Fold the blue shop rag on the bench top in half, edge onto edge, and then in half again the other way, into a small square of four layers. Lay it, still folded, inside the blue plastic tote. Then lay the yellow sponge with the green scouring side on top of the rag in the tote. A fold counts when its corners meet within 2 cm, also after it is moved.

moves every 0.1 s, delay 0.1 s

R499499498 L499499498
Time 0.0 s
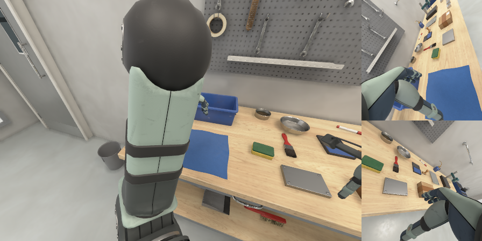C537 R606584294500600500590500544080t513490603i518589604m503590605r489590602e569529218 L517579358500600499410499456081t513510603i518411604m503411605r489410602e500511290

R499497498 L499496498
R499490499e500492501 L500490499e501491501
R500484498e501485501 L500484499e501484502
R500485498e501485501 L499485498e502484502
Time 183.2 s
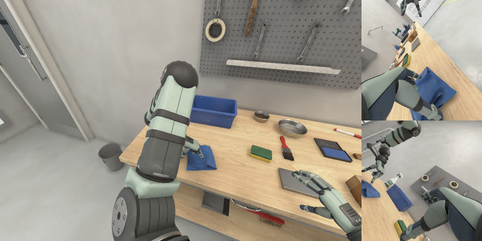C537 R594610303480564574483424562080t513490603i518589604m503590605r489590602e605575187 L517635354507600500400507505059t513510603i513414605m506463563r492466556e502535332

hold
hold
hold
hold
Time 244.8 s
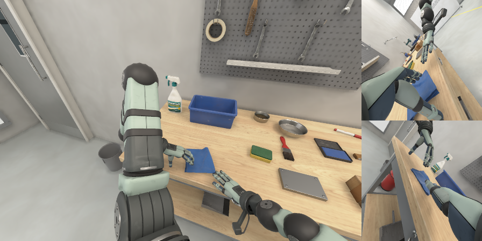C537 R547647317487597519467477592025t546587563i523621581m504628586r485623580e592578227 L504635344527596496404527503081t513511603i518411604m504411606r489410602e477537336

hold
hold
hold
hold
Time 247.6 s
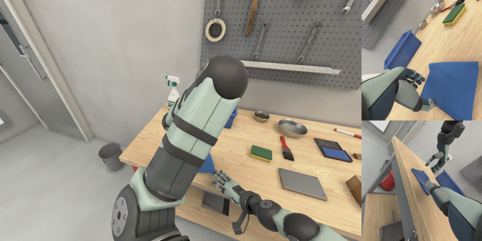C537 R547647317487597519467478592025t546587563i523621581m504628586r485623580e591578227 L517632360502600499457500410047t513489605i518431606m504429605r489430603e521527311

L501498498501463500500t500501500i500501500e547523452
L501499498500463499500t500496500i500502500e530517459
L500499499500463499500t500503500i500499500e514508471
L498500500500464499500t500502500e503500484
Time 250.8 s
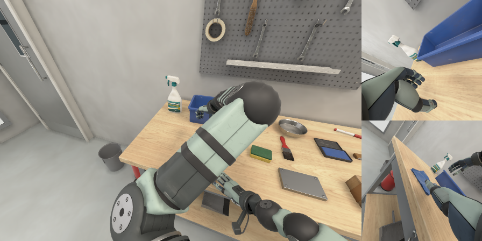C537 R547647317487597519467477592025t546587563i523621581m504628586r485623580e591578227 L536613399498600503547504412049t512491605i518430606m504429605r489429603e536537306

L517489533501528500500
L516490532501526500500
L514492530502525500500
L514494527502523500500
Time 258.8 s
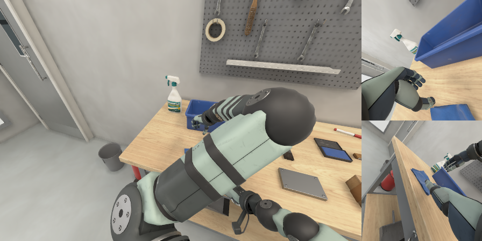C537 R547647317487597519467477592025t546587563i523621581m504628586r485623580e591578227 L527618380498600504553505415038t512486604i517435605m503435605r490435602e539535294

L487517477499470499500
L487518479500470500500
L489519480500471500500
L490520482500473499500
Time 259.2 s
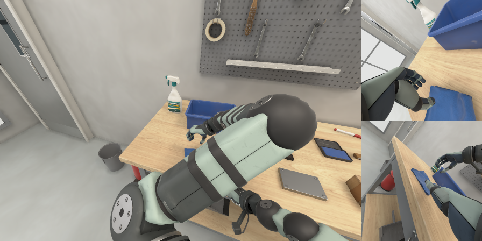C537 R547647317487597519467477592025t546587563i523621581m504628586r485623580e591578227 L522626370496600502585504448038t512486604i517435605m503435605r490435602e541537294

L490519484500474499500
L492518485500476499500
L493517487500478500500
L494516490500481500500
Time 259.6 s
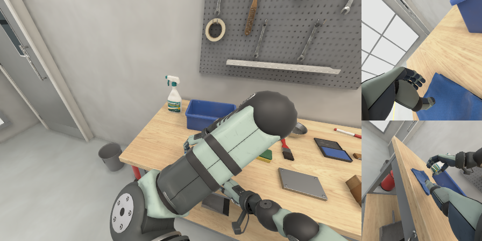C537 R547647317487597519467477592025t546587563i523621581m504628586r485623580e591578227 L518634364496600501599504483038t512486604i517435605m503435605r490435602e540539301

L496513493500485499500
L498507496500491499500
L499501498
hold
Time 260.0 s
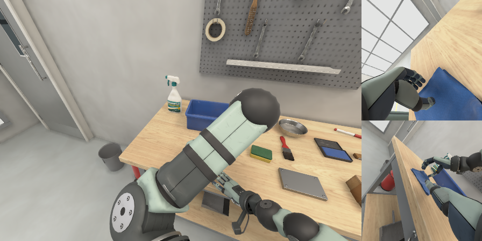C537 R547647317487597519467478592025t546587563i523621581m504628586r485623580e591578227 L517639361497600500600503502038t512486604i517435605m503435605r490435602e538541308

hold
L499507499e505508502
L499514499
L498515499
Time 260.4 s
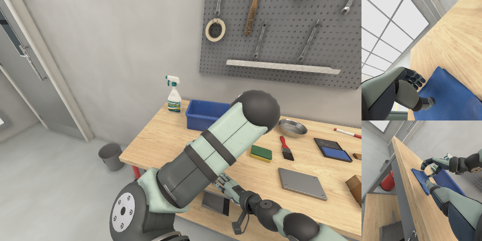C537 R547647317487597519467477592025t546587563i523621581m504628586r485623580e591578227 L517641362497600500600503502038t512486604i517435605m503435605r490435602e539542308

L497511499
L497508498
L498506498t500498500i500501500m500502500r500501500
L500504498m501500500r500504500
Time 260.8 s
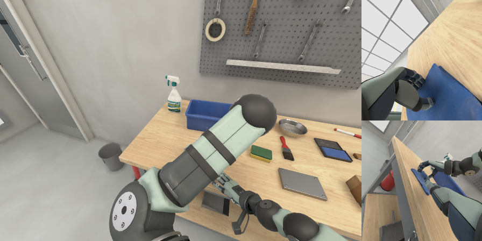C537 R547647317487597519467477592025t546587563i523621581m504628586r485623580e591578227 L516646362497600501600503502038t512486604i517435605m503436605r490435602e540546311

L502504499t500492499i500503500m500501500r500505500
L503504499t501487498i500506499m500503500
L503504499t501485498i500507499m500504500
L503504499t501488498i500507499m500504500r500502500
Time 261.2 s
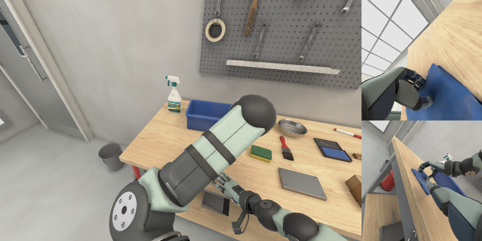C537 R547647317487597519467477592025t546587563i523621581m504628586r485623580e591578227 L517646362497600501600503502029t513479603i517439605m503437604r490440602e540546311

L503504499t501491498i500506499m500504500r500503500
L504503498i500506499m500504500r500504500
L505503498t500495499m500504500r500504500
L504503499i500504500m500504501
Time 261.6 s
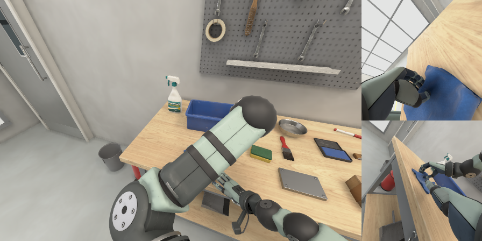C537 R547647317487597519467477592025t546587563i523621581m504628586r485623580e591578227 L518646362496600501600504502013t514469601i517445604m503442603r490443602e541547311

L504503499t500497500i500503500m500503501r500503500
L504503498t500497500i500504500
Li500504499m500503500r500503500
L503503499t500497499i500505499
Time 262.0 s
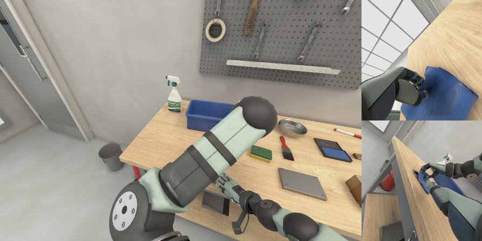C537 R547647317487597519467477592025t546587563i523621581m504628586r485623580e591578227 L519646362496600501600504502008t514466601i518447604m503445604r490446602e541547311

Lt500496499m500503500r500503500
L502499499
L502495498
L502492498t500496499i500505499m500502500
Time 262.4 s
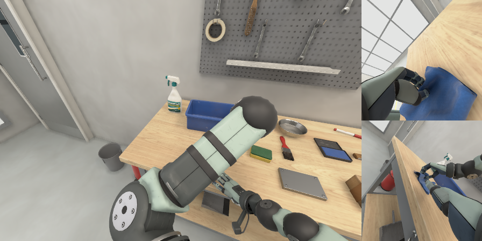C537 R547647317487597519467477592025t546587563i523621581m504628586r485623580e591578227 L520646362496600500600504502006t514466602i518448604m503447604r490449602e541547311

L502490498500500500500m500502500r500502500
L501489498t500495498m500502500
L500489499i499505499m500503500
L500493499t500494498
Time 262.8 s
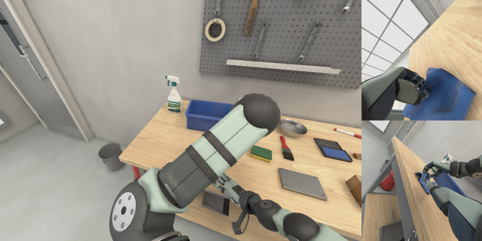C537 R547647317487597519467477592025t546587563i523621581m504628586r485623580e591578227 L520642361496600500600504502005t514465602i518449604m503448604r490451602e540544309

Lr500501500
Li500506498r500502500
Lm500502499
Lt501493498
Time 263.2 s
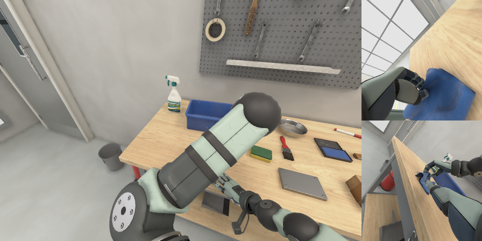C537 R547647317487597519467477592025t546587563i523621581m504628586r485623580e591578227 L521641361496600500600504502004t513466602i517449604m503449604r490452602e540543308

hold
hold
Lm500502500
hold
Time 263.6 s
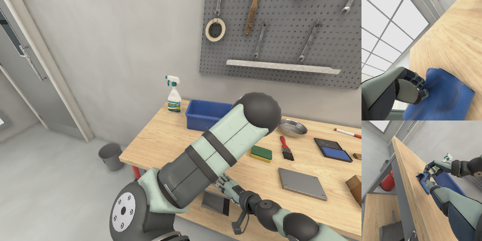C537 R547647317487597519467477592025t546587563i523621581m504628586r485623580e591578227 L521641361496600500600504502004t514465602i517450604m503449604r490452602e540543308

Lm500503499
R500497497 L501497499i500507498r500501500
R504487490e506495491 L507487499
R508477483 L513475498
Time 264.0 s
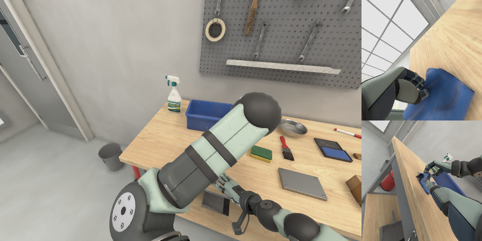C537 R547646316487597519467478592025t546587563i523621581m504628586r485623580e591577226 L521640361496600500600504502003t514465603i518450605m503450604r490453602e540543308

R510472479 L515469497t500492497
R512472480 L512466498500501500500
R517472484501505499500 L508458501500505499500
R522472486501511499500 L505452503500510498500
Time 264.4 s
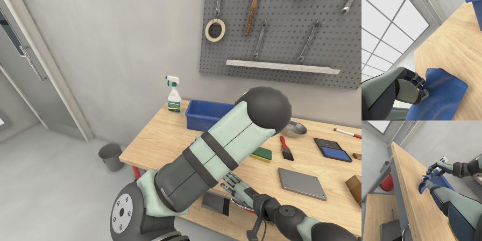C537 R552635309488597520468477592025t546587563i523621581m504628586r485623580e595570218 L527627362497600500600503500003t514466603i518450605m503450604r490453602e538538303

R526472488502513499500 L503458506500515499500
R528473489502513499500e505487478 L502469509500518500500
R528475491502513499500e504489480 L503475513500518500500
R528475491502513499500 L503478516500518500500
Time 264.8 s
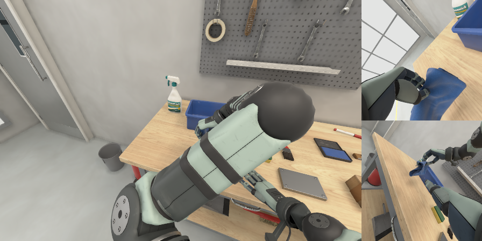C537 R565623304493597524486475596025t546587563i523621581m504628586r485623580e598562208 L529610366498600500597502477003t514466603i518450605m503450604r490453602e537532293

R528474492502513499500 L502479517500519500500
R527474491502513499500 L502479516500519499500e501500495
R527474490502513499500 L502478516500518499500
R528474490502513499500 L503478516501519500500
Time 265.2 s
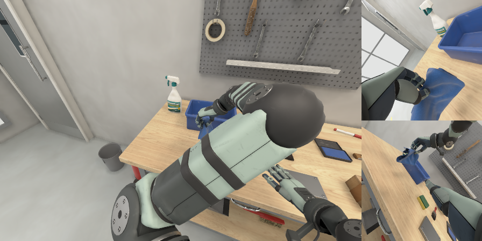C537 R578612301500596528505472596025t546587563i523621581m504628586r485623580e598556200 L530601373499600500587501451003t514465603i518450605m503450604r490453602e537531290

R528474491502513498500 L503480517501519500500
R528474492502513498500 L503482518500519500500
R527474492502513499500e497491490 L503486520500518500500
R527474491502513499500 L503488521500518499500
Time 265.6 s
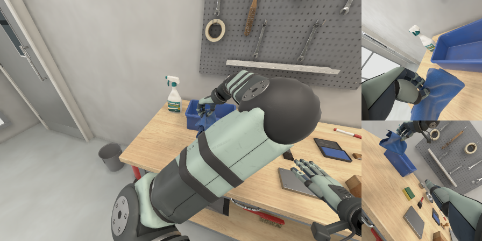C537 R591600298507595530523469592025t546587563i523621581m504628586r485623580e597549194 L532593382499600500569501428003t514465603i518450605m503450604r490453602e535530291

R528474491502513499500 L504490523500519500500
R526475492502512499500 L504492524500519500500
R515485494501507499500 L504495526501518500500
L505497527501518500500
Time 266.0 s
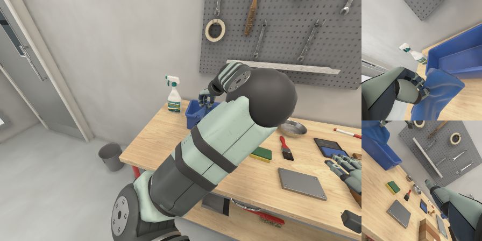C537 R603590294514594531539466585025t546587563i523621581m504628586r485623580e595544190 L534589392500600500546500411003t514465603i518450605m503450604r490453602e532529297

R500499499 L505499527500519500500
L505499527500519500500
L504499527500518500500
L504499527501518499500
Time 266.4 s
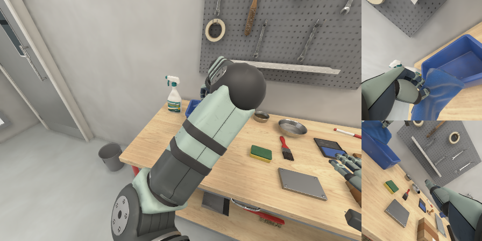C537 R603590294514594531539466585025t546587563i523621581m504628586r485623580e594544189 L536589405499600500519500402003t515465602i518450605m503450604r490453602e527530307

L505499527501519499500
L506499527500519500500
L506499527500519500500
L505499525500517500500
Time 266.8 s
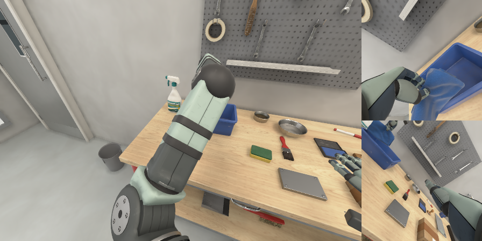C537 R603590294514594531539466585025t546587563i523621581m504628586r485623580e594544189 L539589418500600500490500400003t515465602i518450605m503450604r490453602e520533321

L502498514501510499500
L500498503501503499500
hold
hold
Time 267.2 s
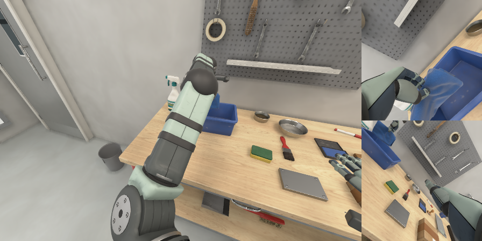C537 R603590294514594531539466585025t546587563i523621581m504628586r485623580e595544189 L540589423500600500478500403002t515465602i518450605m503450604r490453602e514538329

L499499498
hold
R498500501
L498500499
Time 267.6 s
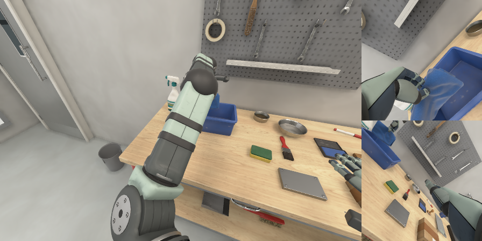C537 R603590294514594531539466585025t546587563i523621581m504628586r485623580e594544189 L540589424500600500478500402002t515465602i518450605m503450604r490453602e514538330

L498499498
R500499498
hold
hold
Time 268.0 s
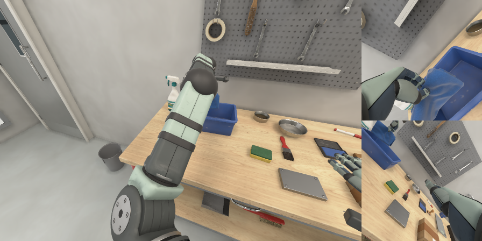C537 R603590294514594531539466585025t546587563i523621581m504628586r485623580e594544189 L540589424500600500478500402002t515465602i518450605m503450604r490453602e514538330

hold
hold
hold
hold
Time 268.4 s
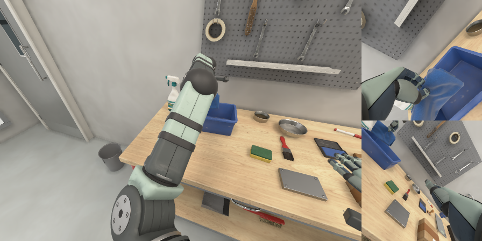C537 R603590294514594531539466585025t546587563i523621581m504628586r485623580e594544190 L540589424500600500478500402002t515465602i518450605m503450604r490453602e514538330

hold
hold
hold
hold
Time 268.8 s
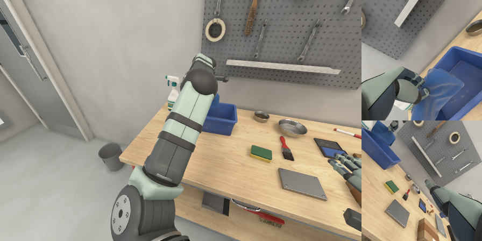C537 R603590294514594531539466585025t546587563i523621581m504628586r485623580e594544190 L540589424500600500478500402002t515465602i518450605m503450604r490453602e514538330

hold
hold
hold
L501508504
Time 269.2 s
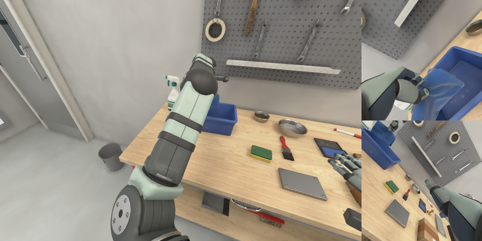C537 R603590294514594531539466585025t546587563i523621581m504628586r485623580e594544190 L540589424500600500478500402002t515465602i518450605m503450604r490453602e514538330

L502519509
L501531507
L500539503
L500542499
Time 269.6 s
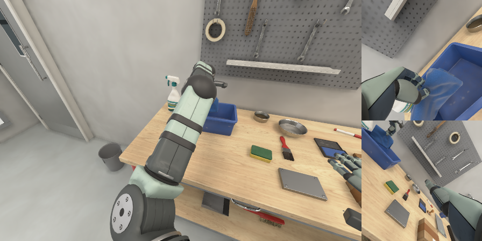C537 R603590294514594531539466585025t546587563i523621581m504628586r485623580e594544189 L540600427500600500478500402003t515465602i518450605m503450604r490453602e514543333

L499541497
L499537497
L499533497
L499529498
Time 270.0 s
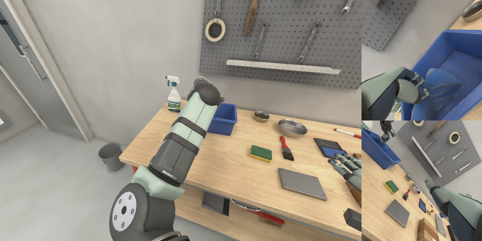C537 R603590294514594531539466585025t546587563i523621581m504628586r485623580e594544190 L540618427500600500478500402003t515465602i518450605m503450604r490453602e518549335

L499524501e506520506
L501520505e502523510
L502518508
L502516510501500500500
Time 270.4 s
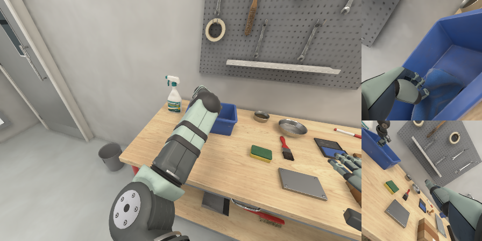C537 R603590294514594531539466585025t546587563i523621581m504628586r485623580e594544190 L541628429500600500478500402003t515465602i518450605m503450604r490453602e520557338

L502515511503500500500
L503513512503500499500
L503512511503501499500
L503511511503500499500
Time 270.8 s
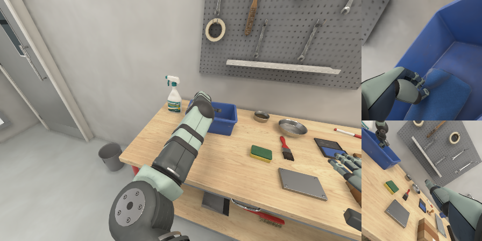C537 R603590294514594531539466585025t546587563i523621581m504628586r485623580e594544189 L542636435501600503478503403002t515465602i518450605m503450604r490453602e518566342

L503511510503500499500
L502511510503500499500
L502510509
L500505504
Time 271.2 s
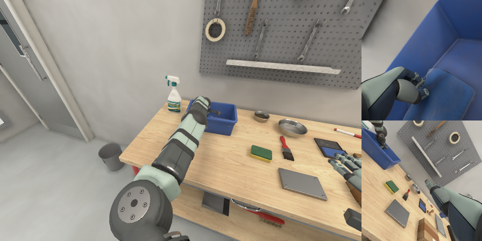C537 R603590294514594531539466585025t546587563i523621581m504628586r485623580e594544189 L544641440502600507478507403002t515465602i518450605m503450604r490453602e514577346

L498500499501500500500
hold
hold
hold
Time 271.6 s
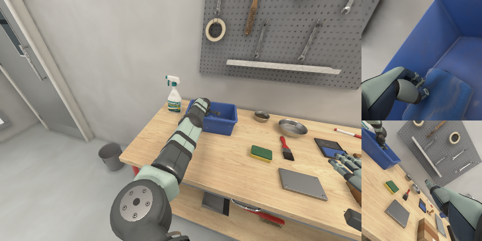C537 R603590294514594531539466585025t546587563i523621581m504628586r485623580e594544189 L544642441501600508478508403002t515465602i518450605m503450604r490453602e511582347

hold
hold
L500503497
L501506497499500500500
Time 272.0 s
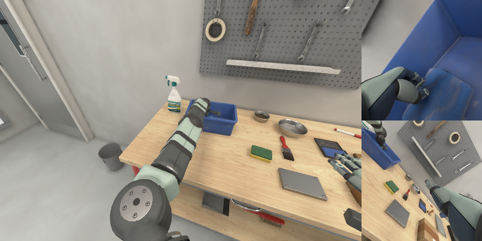C537 R603590294514594531539466585025t546587563i523621581m504628586r485623580e594544189 L544642441502600508478508403002t515465602i518450605m503450604r490453602e511582347

L501506497
L499506497499500500500
L499504497499500500500t499496499i500505499m500501500r499499500
L498502497499500501500t498504501i500501500m500499501r499496500
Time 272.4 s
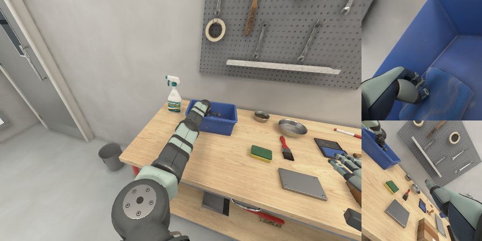C537 R603590294514594531539466585025t546587563i523621581m504628586r485623580e595544190 L545645442502600506478506403002t515465602i518450605m503450604r490453602e509590348

Lt498511502i500496500m500495501r500491500
Lt498509502i500498500m500497501r500495500
Lt499512502i500494501m500494501r500494500
L498500497t499509501i500497501m500496501r500498500
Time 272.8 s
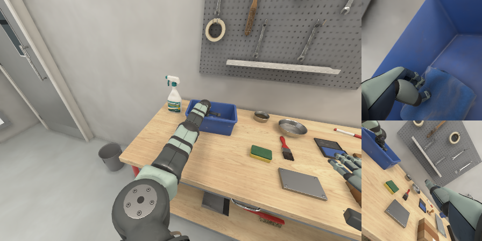C537 R603590294514594531539466585025t546587563i523621581m504628586r485623580e594544190 L545646442501600506478506403011t513471604i518447605m503447605r489447602e509592348

Lt500512501i500495501m501493501r500495500
L498501497500500500500t500508501i500500499m500499500r500499500e506500498
Lt500510501i500497500m500497500r500497500e506499498
Lt500507500i500499499m500501499r500499500
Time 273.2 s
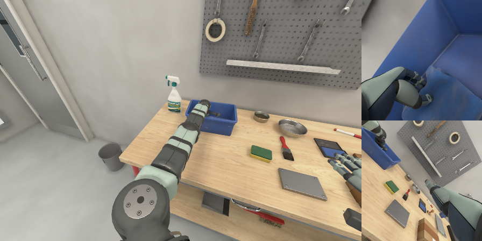C537 R603590294514594531539466585025t546587563i523621581m504628586r485623580e595544190 L545645442502600506478506403024t513479604i518443606m504442606r489443602e510592347

L499501497t500510500i500495500m500497500r500495500
L499499497t500507500i500499500m500499500r500498500
L500494498t500509500i500496500m500496500r500496500e502492500
Re500502503 L500486497501500500500t500510499i500494500m500493500r500494500e504475501
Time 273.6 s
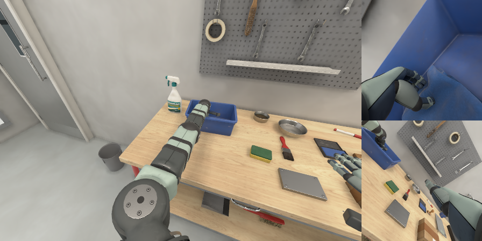C537 R603590294514594531539466585025t546587563i523621581m504628586r485623580e595544190 L544645442501600505478506403033t512486604i518441605m503441605r489440602e510592347

R499499498 L499475494t500509499i500490500m500490500r500491500
L498467491t500497500i500497500m500497500r500497500
L496465488501500500500t500497501i500496500m500497500r500497500
L497461488502500500500t500499501i500495500m500496500r500495500
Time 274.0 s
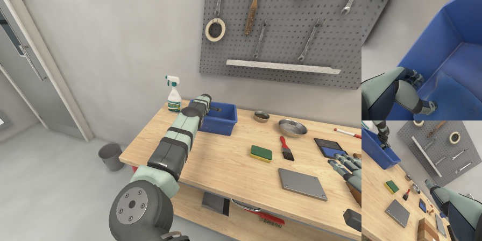C537 R603590294514594531539466585025t546587563i523621581m504628586r485623580e594544189 L544634440502600507477507403046t512492604i518434605m503433605r489433602e511575347

L496460487t500506500i500491500m500491500r500491500
L496459486501500500500r500492500
L497457485502500500500
L496460486
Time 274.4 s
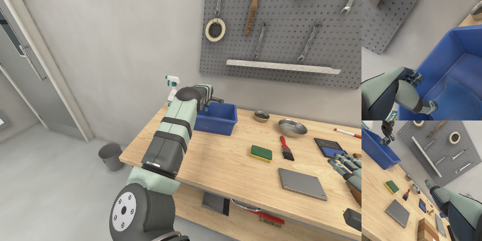C537 R603590294514594531539466585025t546587563i523621581m504628586r485623580e594544189 L543617435502600509477509403057t512495604i518426605m503426605r489425602e508555343

L497475491501500500500
hold
hold
L500500499
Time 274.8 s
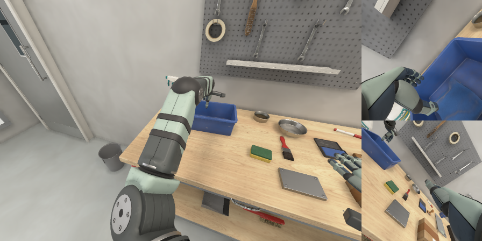C537 R603590295514594531539466585025t546587563i523621581m504628586r485623580e595544190 L543609433502599511477511403059t512497604i518425605m503425605r489424602e507547339

L499500499t500497500i500502500m500502500r500502500
L493505502499499499500t500493500i500506500m500505500r500505500
L487512507498499498500t500490500i500509500m500509500r500509500
L485516510498500498500t500489500i500511500m500511500r500511500
